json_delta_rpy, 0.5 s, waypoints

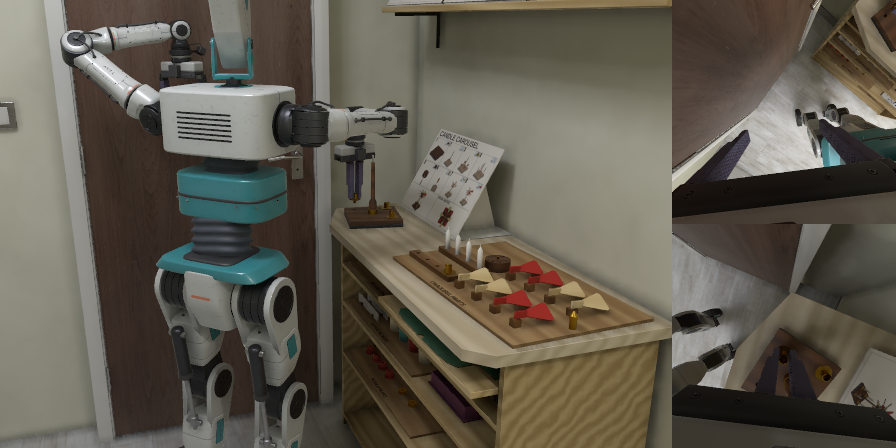R 553 -118 927, 0 1 -100, 84 -54 0, 17. L 262 326 1198, 0 0 -100, 0 -100 0, 128. Base. Camera -1441 -1078 1492, 85 44 -29, 46 -89 -1

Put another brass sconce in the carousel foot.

{"right": {"position": {"x": 0.3, "y": 2.4, "z": -21.2}, "rotation": {"roll": -0.3, "pitch": -0.1, "yaw": 0.0}, "grip": 0.00}}
